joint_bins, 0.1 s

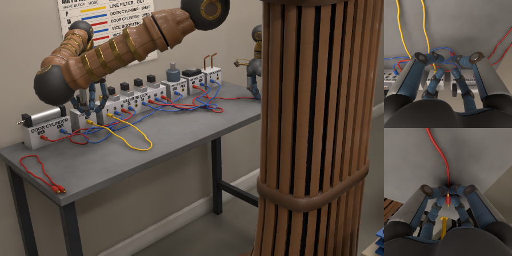R joints 91 60 -104 112 57 -89 132, 507 -480 18, 1 0 -100, -29 -96 0, 18, tips 0 -14 179, 15 1 179, 0 24 179, -23 0 179. L joints 60 66 -88 108 65 -98 1, 649 306 149, 5 0 -100, -71 70 -3, 33, tips 0 26 179, 26 0 179, 0 -27 179, -27 0 179. Torso joints 384. Base. Camera -835 1109 766, 69 -60 -40, -67 -74 -4

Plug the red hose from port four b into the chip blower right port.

128 128 128 128 128 128 128 17 128 129 128 128 128 128 128 128 128 128 128 128 128 128 128 128 128 128 128 43 128 128 128 128 128 128 128 128 128 128 128 128 128 128 128 128
